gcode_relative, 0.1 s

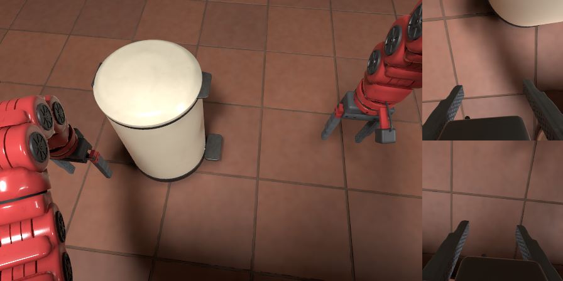R 633 -201 306, 1 0 -100, 1 -100 0, 63. L 499 367 252, 0 0 -100, 0 -100 0, 80. Camera 283 42 891, 46 7 -89, 13 -99 -1

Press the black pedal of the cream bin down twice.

T1 G91 G1 X1.0 Y6.3 Z-1.3 A0.0 B-0.7 C0.5 S23.4
T2 G91 G1 X-0.7 Y1.1 Z0.1
